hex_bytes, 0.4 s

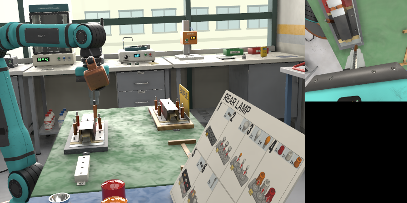R -213 269 1281, -1 100 -1, 99 1 11, 7. Camera 442, -1 21 98, 100 4 0

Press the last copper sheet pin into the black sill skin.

9D5844932800800800FFF
